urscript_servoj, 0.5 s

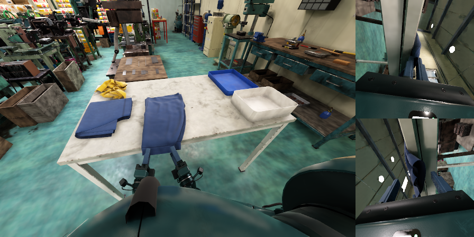R joints 1 24 -60 90 -111 -52 35, 414 -57 -15, 94 26 21, 22 0 -98, 82. L joints 4 27 -62 96 -99 -50 26, 428 58 5, 95 -26 16, -16 0 99, 9. Torso joints 378. Base. Head -12 44. Camera 110 -17 509, 70 -15 -69, -21 -98 0
servoj([0.0156, 0.4183, -1.0420, 1.5682, -1.9454, -0.9137, 0.6075]) # right
rq_move(65) # right
servoj([0.0749, 0.4709, -1.0805, 1.6828, -1.7297, -0.8751, 0.4587]) # left
rq_move(235) # left
set_torso([0.378])
set_base([0.000, 0.000, 0.0000])
set_head([-0.2109, 0.7666])

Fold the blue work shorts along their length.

servoj([0.0651, 0.3968, -1.0341, 1.5173, -1.9365, -0.8912, 0.6285]) # right
servoj([0.0703, 0.4731, -1.0753, 1.6934, -1.7133, -0.8650, 0.4407]) # left
rq_move(242) # left
